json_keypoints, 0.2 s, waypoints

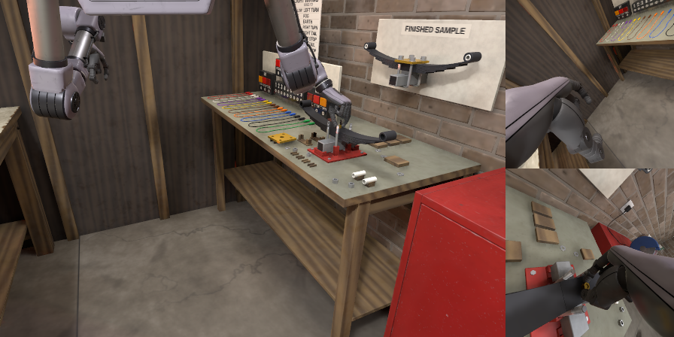R 395 -557 976, -15 2 -99, -46 -88 5, 2, tips 15 35 124, 22 60 125, 5 45 63, -12 43 56, -28 41 51. L 442 299 1144, 0 0 -100, -100 1 0, 38, tips 15 -10 115, 24 -82 117, 5 -43 74, -11 -40 66, -27 -38 59. Base. Camera -801 -149 1353, 91 -6 -41, -7 -100 -1
{"right": {"points": [413.6, -559.2, 1094.5, 400.6, -547.0, 975.3, 390.2, -566.9, 976.5], "thumb": [15.1, 35.1, 123.8], "index": [21.6, 60.3, 125.3], "middle": [5.0, 44.8, 62.8], "ring": [-11.8, 42.6, 55.8], "little": [-27.8, 40.6, 50.8]}, "left": {"points": [441.8, 299.3, 1263.8, 413.2, 299.5, 1143.8, 471.0, 299.1, 1143.9], "thumb": [15.5, -10.0, 114.9], "index": [24.0, -82.4, 116.7], "middle": [5.0, -43.3, 73.9], "ring": [-11.3, -40.1, 65.9], "little": [-27.1, -37.9, 59.0]}, "base": [0.0, 0.0, 0.000]}

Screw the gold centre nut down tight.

{"right": {"points": [410.2, -550.1, 1093.1, 392.0, -546.4, 973.9, 393.3, -570.0, 975.4], "thumb": [15.2, 33.1, 123.8], "index": [21.6, 61.3, 124.8], "middle": [5.0, 44.9, 62.8], "ring": [-11.5, 42.1, 56.0], "little": [-27.6, 40.7, 50.8]}, "left": {"points": [440.9, 299.5, 1263.4, 412.2, 299.7, 1143.4, 469.8, 299.3, 1143.4], "thumb": [15.5, -9.9, 114.9], "index": [23.7, -82.4, 116.7], "middle": [5.0, -43.1, 74.0], "ring": [-11.4, -40.0, 65.9], "little": [-27.4, -37.8, 58.8]}, "base": [0.1, -0.1, 0.000]}
